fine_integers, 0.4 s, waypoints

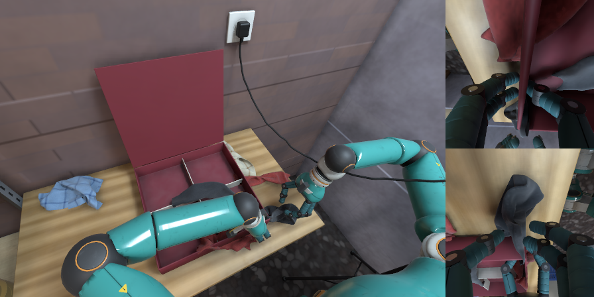R 394 -94 813, 1 35 -94, -100 2 0, 28, tips 0 -29 144, 12 20 144, -12 11 145. L 387 9 768, -1 -40 -91, 100 -2 0, 4, tips 0 13 145, 12 -8 147, -12 -8 147. Base. Camera 224 278 1447, 56 -34 -75, -43 -90 8
39369,-9407,81288,-20120,20420,3578,2771,0,-2911,14438,1152,2011,14447,-1151,1129,14517,38672,912,76782,20091,19807,-4285,431,0,1328,14505,1151,-811,14699,-1151,-814,14696,0,0,0

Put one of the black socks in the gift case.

39610,-8551,81789,-20142,20423,3581,4033,0,-2917,14498,1152,2811,14647,-1151,2760,14628,38744,919,76734,20039,19840,-4273,0,0,-1855,12528,1151,1687,13219,-1152,1690,13214,-58,-36,0
